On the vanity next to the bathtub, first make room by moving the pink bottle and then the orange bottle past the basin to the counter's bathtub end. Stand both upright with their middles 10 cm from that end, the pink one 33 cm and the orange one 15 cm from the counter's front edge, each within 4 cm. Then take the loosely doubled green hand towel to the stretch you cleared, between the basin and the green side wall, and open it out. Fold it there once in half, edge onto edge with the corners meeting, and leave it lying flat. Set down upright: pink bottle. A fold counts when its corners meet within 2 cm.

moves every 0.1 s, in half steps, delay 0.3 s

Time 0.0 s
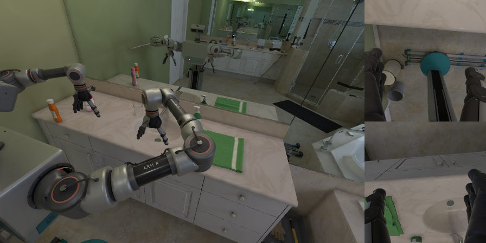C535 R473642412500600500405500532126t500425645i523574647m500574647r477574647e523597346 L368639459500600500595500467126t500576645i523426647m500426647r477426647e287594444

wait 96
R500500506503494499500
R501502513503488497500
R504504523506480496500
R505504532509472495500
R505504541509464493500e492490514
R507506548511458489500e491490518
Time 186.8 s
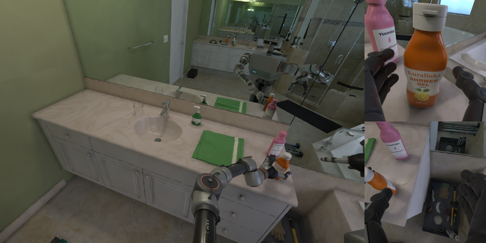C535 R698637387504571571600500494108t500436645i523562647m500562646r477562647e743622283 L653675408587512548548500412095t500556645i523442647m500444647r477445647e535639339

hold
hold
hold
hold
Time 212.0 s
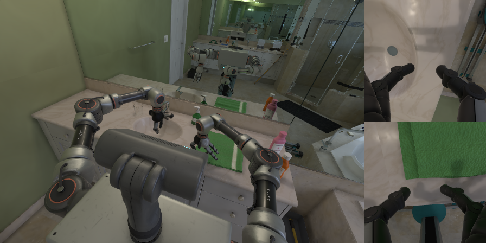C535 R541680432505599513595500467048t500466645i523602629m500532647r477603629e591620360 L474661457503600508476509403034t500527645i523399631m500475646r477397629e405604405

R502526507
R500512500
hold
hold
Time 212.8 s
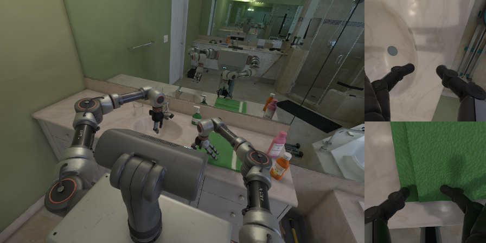C535 R544690440505599513595500467048t500466645i523602629m500532647r477603629e585626362 L474661457503600508476509403034t500527645i523399631m500475646r477397629e405604405

hold
hold
hold
R500502500
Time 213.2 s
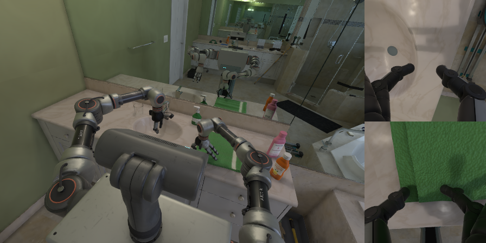C535 R544690440505599513595500467048t500466645i523602629m500532647r477603629e585626362 L474661457503600508476509403034t500527645i523399631m500475646r477397629e405604405

R498506499
R498510499
R500510500
R500510500
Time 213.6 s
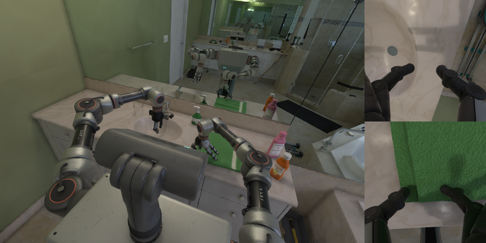C535 R544690440505599513595500467048t500466645i523602629m500532647r477603629e585626362 L474661457503600508476509403034t500527645i523399631m500475646r477397629e405604405

R500510500
R500510500
R500510500
R500510500
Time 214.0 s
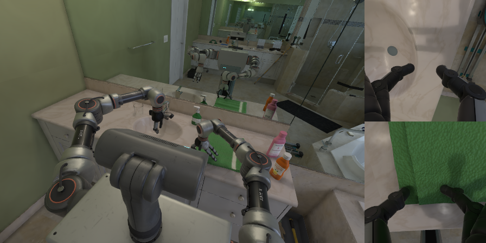C535 R544693440505599513595500467048t500466645i523602629m500532647r477603629e585627362 L474661457503600508476509403034t500527645i523399631m500475646r477397629e405604405

R502512501
R500500500
hold
hold
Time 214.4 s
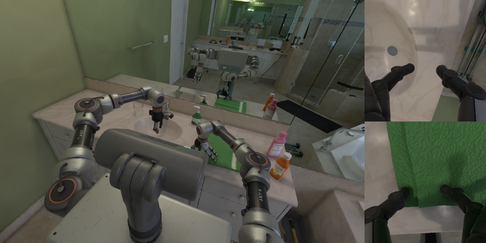C535 R544694439505599513595500467048t500466645i523602629m500532646r477603629e584628362 L474661457503600508476509403034t500527645i523399631m500475646r477397629e405604405

hold
hold
hold
Rm500501500
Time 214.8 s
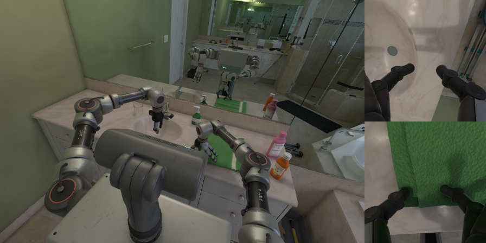C535 R543694439505599513595500467048t500466645i523602629m500532646r477603629e584628362 L474661457503600508476509403034t500527645i523399631m500475646r477397629e405604405

R502498501
R502496501
Rm500501501
R500498500
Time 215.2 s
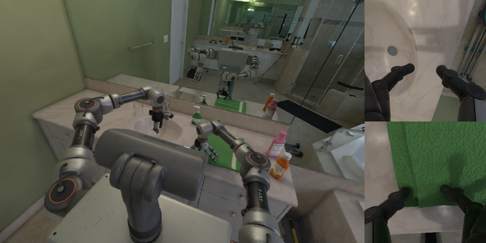C535 R543694439505599513595500467048t500466645i523602629m500532646r477603629e585628362 L474661457503600508476509403034t500527645i523399631m500475646r477397629e405604405

hold
hold
hold
hold
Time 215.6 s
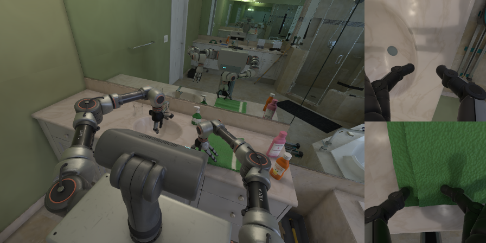C535 R544693439505599513595500467048t500466645i523602629m500532647r477603629e585628362 L474661457503600508476509403034t500527645i523399631m500475646r477397629e405604405

hold
hold
hold
hold
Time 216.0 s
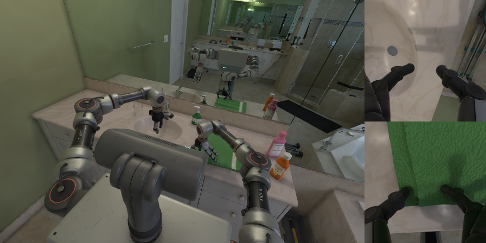C535 R544693439505599513595500467048t500466645i523602629m500532647r477603629e585628362 L474661457503600508476509403034t500527645i523399631m500475646r477397629e405604405

Rm500500499
hold
hold
hold
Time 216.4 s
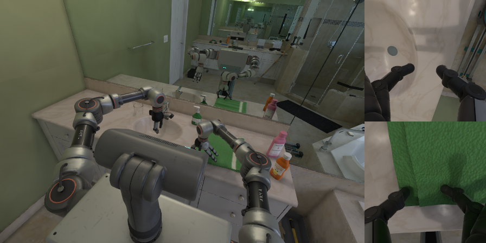C535 R544693439505599513595500467048t500466645i523602629m500532647r477603629e585628362 L474661457503600508476509403034t500527645i523399631m500475646r477397629e405604405

R502500501t500505500m500496500
R504500500
R505500498m500496500
R505500498t500505500m500496500
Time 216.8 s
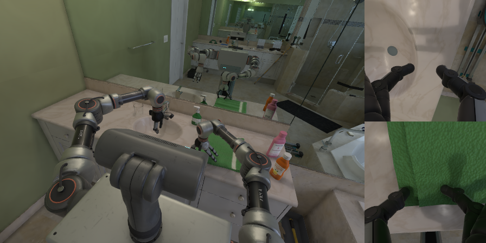C535 R544693439505599513595500467048t500466645i523602629m500532646r477603629e585628362 L474661457503600508476509403034t500527645i523399631m500475646r477397629e405604405

R505500498t500505500m500496500
R505500498m500496500
R507500498t500505500m500496500
R507500498t500504500m500496500
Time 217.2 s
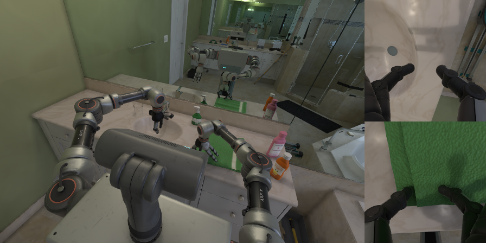C535 R545693439505599513595500467038t500472645i523602629m500527646r477603629e586628361 L474661457503600508476509403034t500527645i523399631m500475646r477397629e405604405

R507500498t500504500m500496500
R507500498t500504500m500496500
R505500498t500504500m500496500
R505500498t500504500
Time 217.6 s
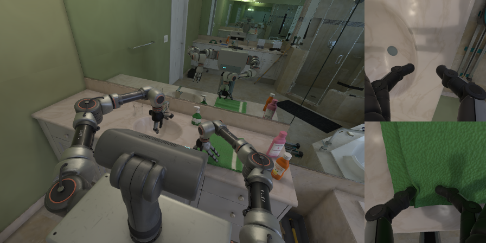C535 R546693439505599513595500467029t500476645i523602629m500523646r477603629e587628361 L474661457503600508476509403034t500527645i523399631m500475646r477397629e405604405

R505500498t500504500m500496500
R505502498t500504500
R505502498t500504500m500497500
R505500498t500504500m500497500
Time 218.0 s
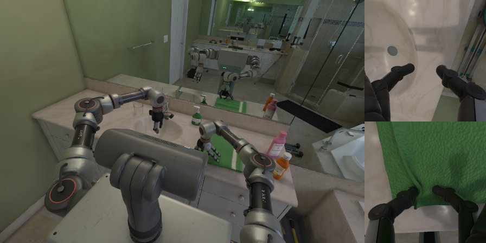C535 R547693438505599513594500467020t500480645i523602629m500518646r477603629e588628360 L474661457503600508476509403034t500527645i523399631m500475646r477397629e405604405

R507500498t500504500m500497501
R507500498t500504500m500497501
Rt500504500m500496500
Rt500505500m500495500
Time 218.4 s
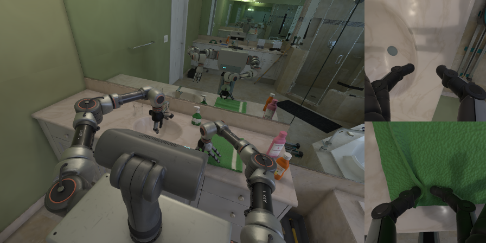C535 R549693438505599513595500467011t500485645i523602629m500514646r477603629e590628360 L474661457503600508476509403034t500527645i523399631m500475646r477397629e405604405

Rt500505500m500495500
Rt500505500m500494500
Rt500506499m500493499
Rt500507499m500492498
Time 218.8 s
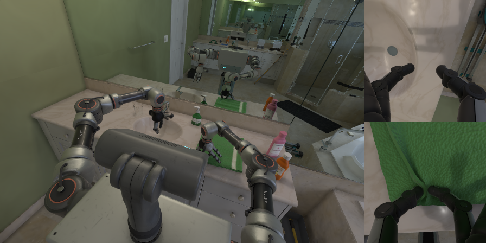C535 R549693438505599513595500467005t500488645i523602629m500511647r477603629e590628359 L474661457503600508476509403034t500527645i523399631m500475646r477397629e405604405

Rt500507497m500488495r500499501
Rt500518490i500495504m500471484r500495504
Rt500528483i500494505m500458471r500494505
Rt500531480i500494505m500455466r500494505
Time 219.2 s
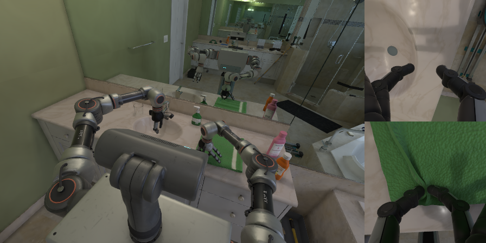C535 R549693438505599513595500467003t500490646i523602629m500511648r477603629e590627360 L474661457503600508476509403034t500527645i523399631m500475646r477397629e405604405

Rt500530481i500494505m500456467r500494505
Ri500494505r500494505
Ri500493505r500493505
Ri500493504r500493504
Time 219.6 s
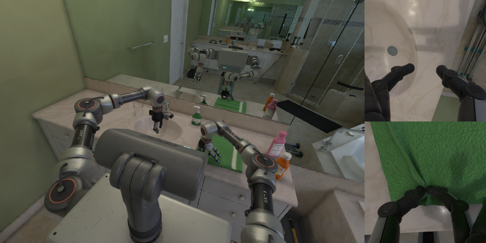C535 R549693438505599513595500467000t500491645i523597634m500509647r477597634e590627360 L474661457503600508476509403034t500527645i523399631m500475646r477397629e405604405

Ri500496503r500494504
Ri500495503r500493504
Ri500495503r500493504
Ri500498501r500496502
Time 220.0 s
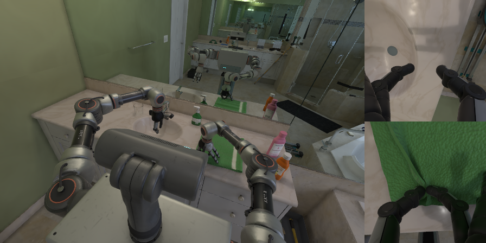C535 R549693438505599513595500467000t500491645i523588640m500509647r477588640e590627360 L474661457503600508476509403034t500527645i523399631m500475646r477397629e405604405

Ri500498501r500497502
Ri500498501r500497501
hold
Ri500498501r500499500
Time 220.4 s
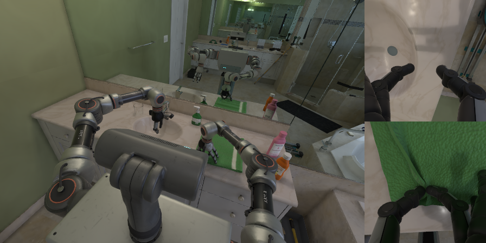C535 R549693438505599513595500467000t500491645i523585642m500509647r477583643e590627360 L474661457503600508476509403034t500527645i523399631m500475646r477397629e405604405

Rr500497501
Ri500498501
hold
hold
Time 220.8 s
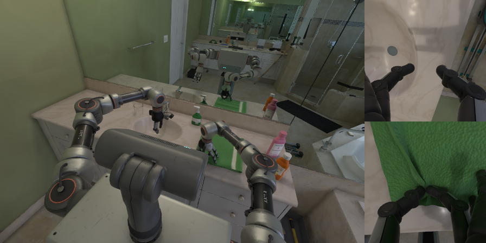C535 R549693438505599513595500467000t500491645i523583643m500509647r477580644e590627360 L474661457503600508476509403034t500527645i523399631m500475646r477397629e405604405

hold
Ri500499500
hold
Ri500499500
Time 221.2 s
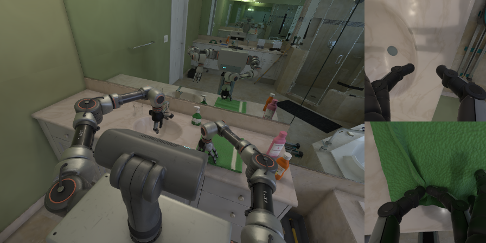C535 R549693438505599513595500467000t500491645i523581644m500509647r477579644e590627360 L474661457503600508476509403034t500527645i523399631m500475646r477397629e405604405

Ri500498501
hold
Ri500498501
hold
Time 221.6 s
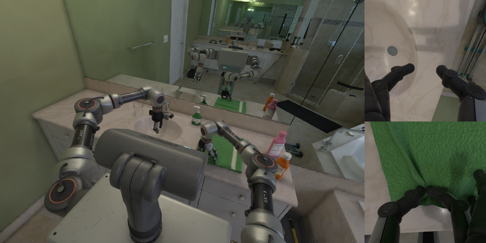C535 R549693438505599513595500467000t500491645i523580644m500509647r477579644e590627360 L474661457503600508476509403034t500527645i523399631m500475646r477397629e405604405

hold
hold
hold
hold
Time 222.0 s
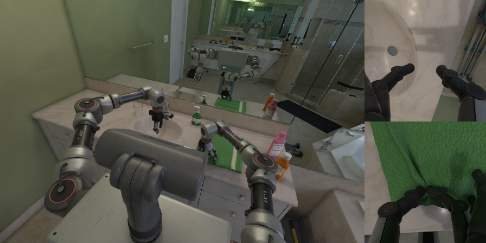C535 R549693438505599513595500467000t500491645i523578645m500509647r477579644e590627360 L474661457503600508476509403034t500527645i523399631m500475646r477397629e405604405

hold
hold
hold
hold
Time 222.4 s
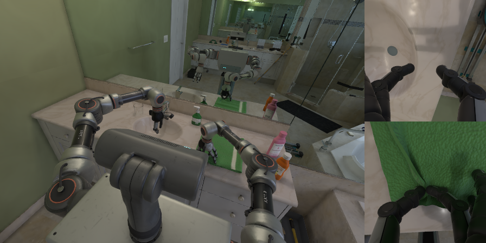C535 R549693438505599513595500467000t500491645i523578645m500509647r477579645e590627360 L474661457503600508476509403034t500527645i523399631m500475646r477397629e405604405

hold
hold
hold
hold
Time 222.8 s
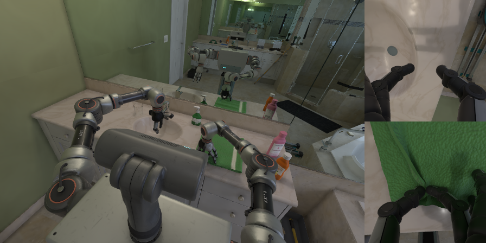C535 R549693438505599513595500467000t500491645i523578645m500509647r477579645e590627360 L474661457503600508476509403034t500527645i523399631m500475646r477397629e405604405

hold
hold
hold
hold
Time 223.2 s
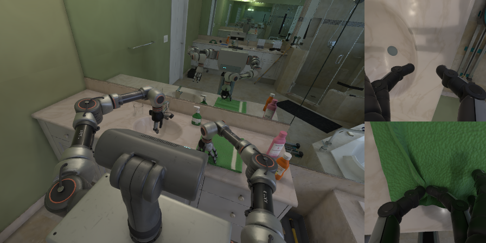C535 R549693438505599513595500467000t500491645i523578645m500509647r477579645e590627360 L474661457503600508476509403034t500527645i523399631m500475646r477397629e405604405

hold
hold
hold
hold
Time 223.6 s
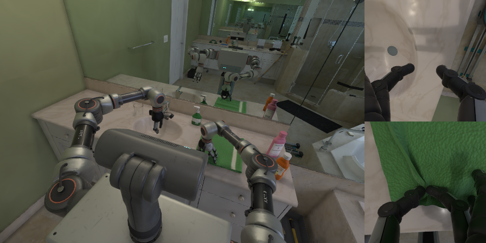C535 R549693438505599513595500467000t500491645i523578645m500509647r477579645e590627360 L474661457503600508476509403034t500527645i523399631m500475646r477397629e405604405

hold
hold
hold
hold
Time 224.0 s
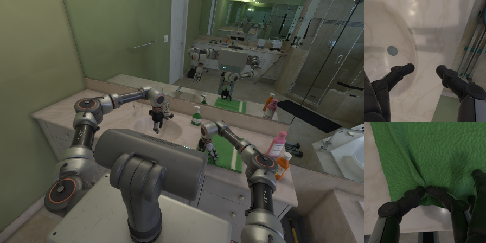C535 R549693438505599513595500467000t500491645i523578645m500509647r477579645e590627360 L474661457503600508476509403034t500527645i523399631m500475646r477397629e405604405

hold
hold
hold
hold
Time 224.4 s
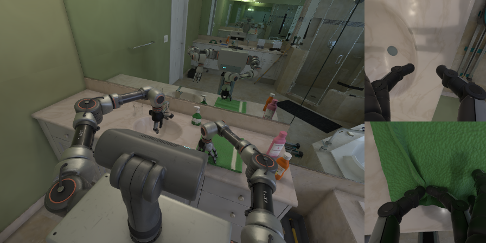C535 R549693438505599513595500467000t500491645i523578645m500509647r477579645e590627360 L474661457503600508476509403034t500527645i523399631m500475646r477397629e405604405

hold
hold
hold
hold
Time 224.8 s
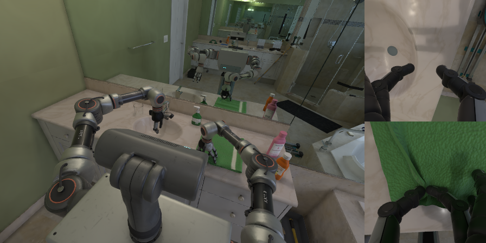C535 R549693438505599513595500467000t500491645i523578645m500509647r477579645e590627360 L474661457503600508476509403034t500527645i523399631m500475646r477397629e405604405

hold
hold
hold
R500498500
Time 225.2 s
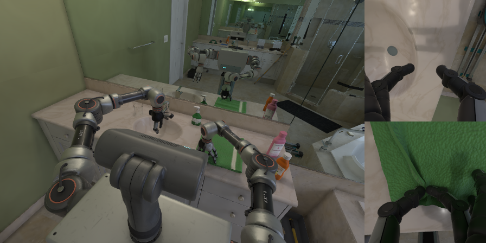C535 R549693438505599513595500467000t500491645i523578645m500509647r477579645e590627360 L474661457503600508476509403034t500527645i523399631m500475646r477397629e405604405

R507486498 L507504498497500497500
R517470496 L514506497493502495500
R527448491 L524512494490504492500
R539430488499500502500 L533516492487506489500
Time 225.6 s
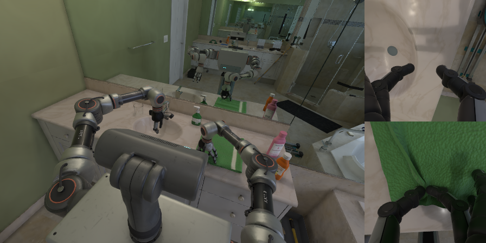C535 R550693437505599513595500467000t500491645i523578645m500509647r477578645e591627359 L475661457503600508476509403034t500527645i523399631m500475646r477397629e405604405

R549426485500500504500 L548518487485506488500
R557434482502500507500 L562522484489504489500
R562446479502500512500 L580522482493502491500
R565458476504498517500 L592522478497502492500
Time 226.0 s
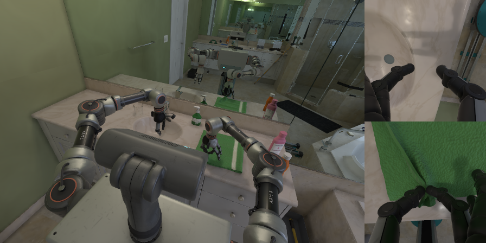C535 R555682436504599513594500467000t500491645i523578645m500509647r477578645e596622357 L480663456509600501474503404034t500527645i523399631m500475646r477397629e407607406

R569462473503498519500 L598522476498504493500
R569464473503498519500 L598520474498504493500
R568462475504498517500 L596520474498502493500
R566464474504500517500 L596522475498502493500e571510500
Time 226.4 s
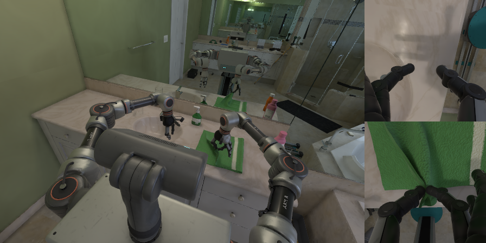C535 R568669431496599516594509468000t500491645i523578645m500508647r477578645e610618349 L497668452516599494471499404034t500527645i523399631m500475646r477397629e418612409

R563466476504500517500 L593520477498502493500
R560468479505498515500 L586518478500502494500
R545476483504498512500 L564514484500502494500
R529486488502500507500 L539510489
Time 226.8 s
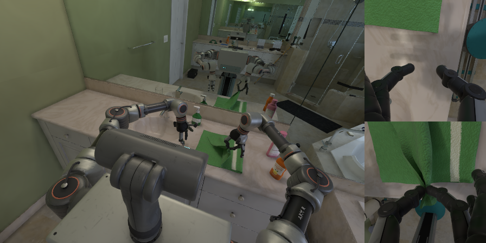C535 R583661425483597519592523469000t500491645i523578645m500508647r477578645e622618337 L519673446521598492469499405034t500527645i523399631m500475646r477397629e435615410

R510492495 L517504496
R500498500499500502500
hold
hold
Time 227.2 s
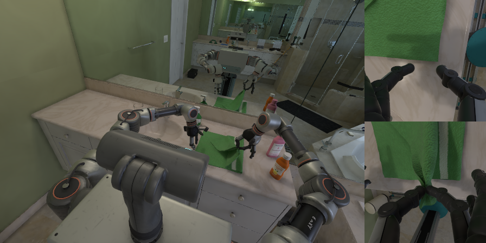C535 R594655421474594522590532471000t500491645i523578645m500508647r477578645e628619330 L534676442524597491467499405034t500527645i523399631m500475646r477397629e447618409

hold
hold
hold
hold
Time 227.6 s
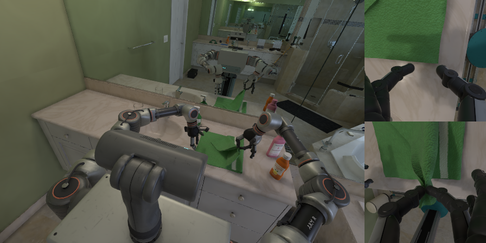C535 R594655422473594522590533471000t500491645i523578645m500508647r477578645e628619330 L534676442524597491468500405034t500527645i523399631m500475646r477397629e446618409

hold
hold
hold
hold
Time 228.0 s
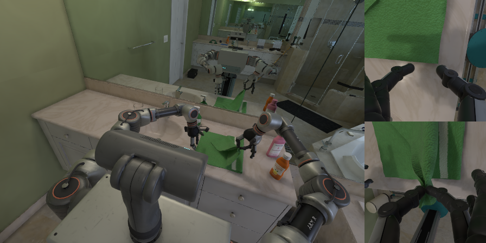C535 R594655422473594522590533471000t500491645i523578645m500508647r477578645e628619330 L534676442524597491468500405034t500527645i523399631m500475646r477397629e446618409

hold
hold
hold
hold
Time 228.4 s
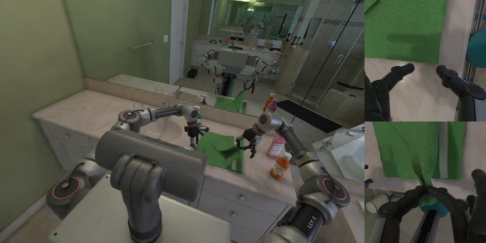C535 R594655422473594522590533471000t500491645i523578645m500508647r477578645e628619330 L534676442524597491468500405034t500527645i523399631m500475646r477397629e446618409

hold
hold
hold
hold
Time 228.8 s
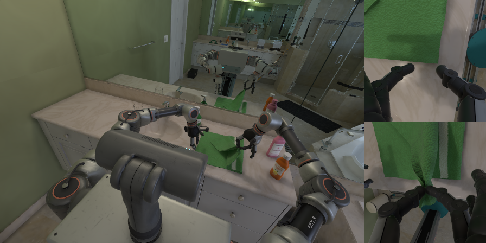C535 R594655422473594522590533471000t500491645i523578645m500508647r477578645e628619330 L534676442524597491468500405034t500527645i523399631m500475646r477397629e446618409

hold
hold
hold
hold
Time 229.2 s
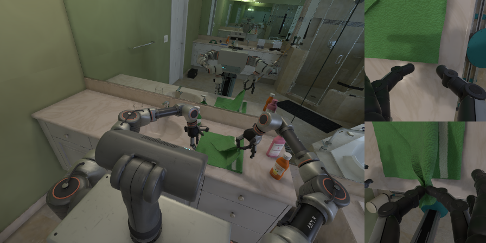C535 R594655422473594522590533471000t500491645i523578645m500508647r477578645e628619330 L534676442524597491468500405034t500527645i523399631m500475646r477397629e446618409

hold
hold
hold
hold
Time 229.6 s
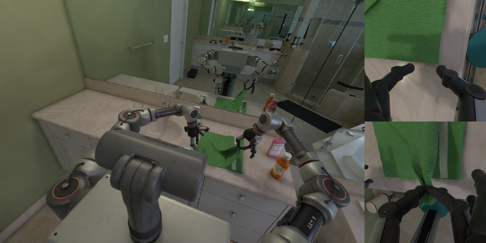C535 R594655422473594522590533471000t500491645i523578645m500508647r477578645e628619330 L534676442524597491468500405034t500527645i523399631m500475646r477397629e446618409

hold
hold
hold
hold
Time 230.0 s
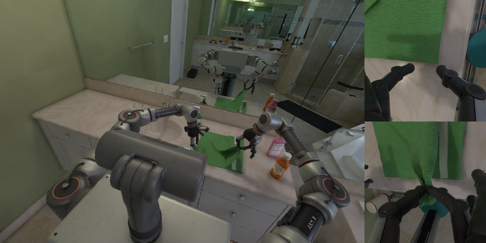C535 R594655422473594522590533471000t500491645i523578645m500508647r477578645e628619330 L534676442524597491468500405034t500527645i523399631m500475646r477397629e446618409

hold
hold
hold
hold
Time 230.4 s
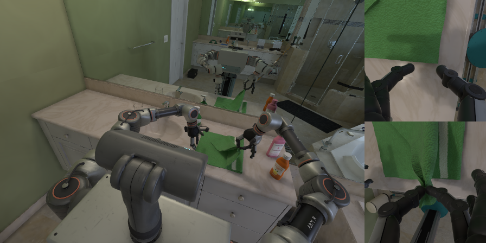C535 R594655422473594522590533471000t500491645i523578645m500508647r477578645e628619330 L534676442524597491468500405034t500527645i523399631m500475646r477397629e446618409

L509518493
L519540486
L522556483
L519560484
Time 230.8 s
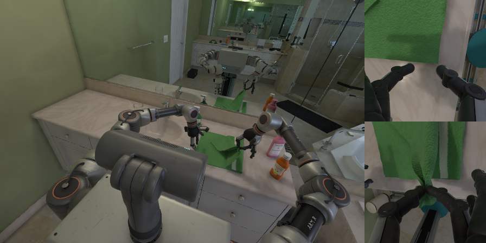C535 R594655422473594522590533471000t500491645i523578645m500508647r477578645e628619330 L534676442524597491468500405034t500527645i523399631m500475646r477397629e446618409

L513550490
L503532497
L498514499501500498500
hold
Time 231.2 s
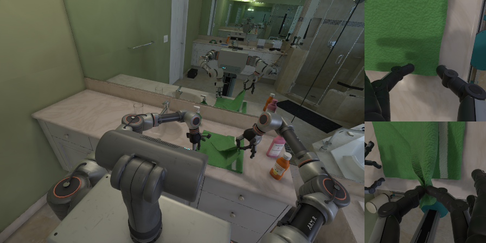C535 R594655422473594522590533471000t500491645i523578645m500508647r477578645e628619330 L539687438524597491467500405034t500527645i523399631m500475646r477397629e450624408

L500500500
hold
hold
hold
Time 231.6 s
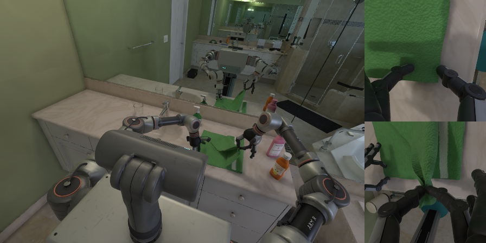C535 R594655422473594522590533471000t500491645i523578645m500508647r477578645e628619330 L539691438525597492467500405034t500527645i523399631m500475646r477397629e450626408

hold
hold
hold
L500502500
